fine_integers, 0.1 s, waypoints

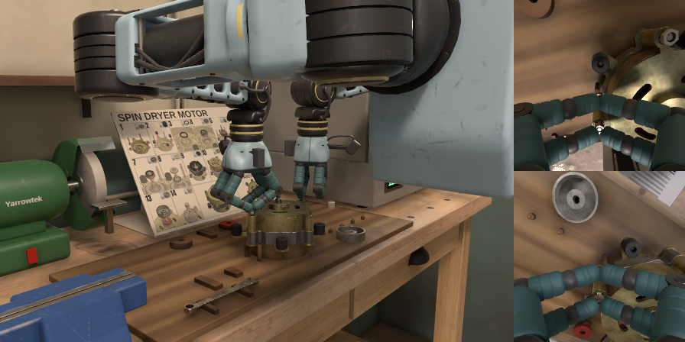R 387 -151 94, 1 0 -100, -49 87 -1, 0, tips 19 -6 109, 19 7 108, -19 8 109, -19 -9 110. L 421 -4 94, 0 0 -100, -26 -96 0, 0, tips 18 6 109, 19 -7 109, -19 -8 109, -19 9 109. Base. Camera -135 573 318, 67 -72 -18, -74 -68 0
38674,-15136,9401,-7956,30297,-94,0,1859,-644,10874,1857,669,10833,-1857,796,10942,-1857,-872,10951,42142,-411,9436,-31112,4173,-65,0,1846,642,10854,1857,-666,10858,-1857,-798,10934,-1857,863,10870,0,0,0

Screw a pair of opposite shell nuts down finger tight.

38446,-14794,9246,-4626,31077,-168,0,1860,-543,10824,1857,488,10724,-1857,433,10769,-1857,-501,10770,42096,-994,9280,-30478,7537,-51,0,1843,528,10851,1857,-528,10761,-1857,-418,10725,-1857,686,10749,-3,57,8
